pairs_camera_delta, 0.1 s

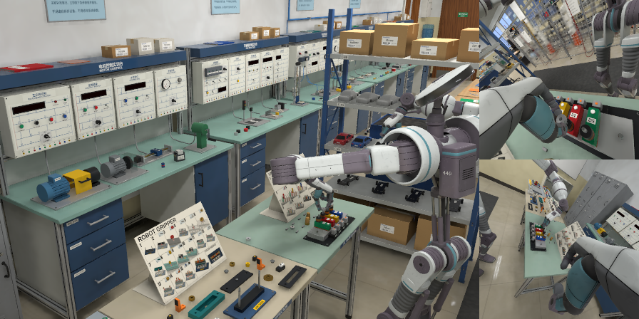R 882 -110 2634, 0 94 34, -93 12 -34, 22, tips 24 29 133, 25 88 135, 9 54 92. L 444 252 2381, 1 94 34, -98 7 -16, 8, tips 23 -38 153, 24 -77 155, 9 -55 78. Base. Camera 1169, 0 -94 -34

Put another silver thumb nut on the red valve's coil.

R: position x=+0 y=+0 z=+0 grip=+1 thumb thumb_x=+0 thumb_y=+0 thumb_z=+0 index index_x=+0 index_y=+0 index_z=+0 middle middle_x=+0 middle_y=-1 middle_z=+0 | L: position x=+0 y=+2 z=+0 grip=-8 thumb thumb_x=+2 thumb_y=-17 thumb_z=-5 index index_x=+3 index_y=+17 index_z=-6 middle middle_x=+0 middle_y=+1 middle_z=+1 | base forward=+0 left=+0 turn_left=+0.0
